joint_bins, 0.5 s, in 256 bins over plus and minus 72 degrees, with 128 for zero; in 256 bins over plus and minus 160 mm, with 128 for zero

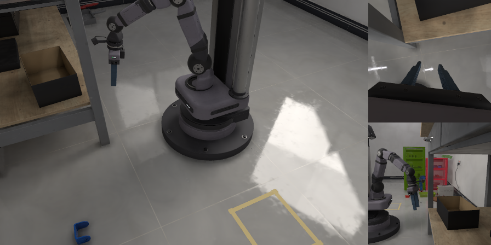R joints 34 10 112 4 48 -20, 402 -218 284, 16 -5 -99, -30 -96 0, 57. Torso joints 86. Camera 635 1026 1073, -33 -68 -66, -90 44 0

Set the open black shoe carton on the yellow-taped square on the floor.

128 129 114 111 114 180 111 128
